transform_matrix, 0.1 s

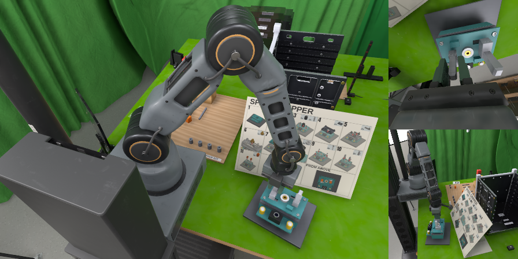R 186 -337 148, 0 0 -100, -23 -97 0, 22. Base. Camera -291 -300 851, 63 31 -71, 37 -93 -7
matrix: 0.973 -0.231 0.005 0.186 -0.231 -0.973 0.000 -0.337 0.005 -0.001 -1.000 0.148; gripper: 0.022
base: 0.000 0.000 0.000

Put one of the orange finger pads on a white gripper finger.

matrix: 0.973 -0.231 0.005 0.188 -0.231 -0.973 0.000 -0.334 0.004 -0.001 -1.000 0.179
